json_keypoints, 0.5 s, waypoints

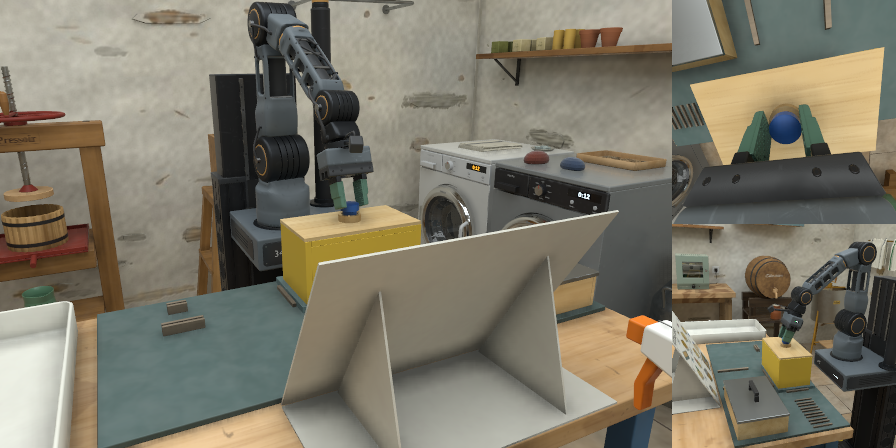R 395 31 196, 34 0 -94, 0 -100 0, 37. Base. Camera 1263 -392 441, -87 39 -29, 41 91 -1
{"arm": {"points": [354.2, 31.3, 309.0, 394.7, 59.6, 196.0, 394.7, 3.1, 196.0]}, "base": [0.0, 0.0, 0.000]}

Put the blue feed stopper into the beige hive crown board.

{"arm": {"points": [354.2, 31.5, 301.6, 394.7, 66.3, 188.6, 394.7, -3.2, 188.6]}}
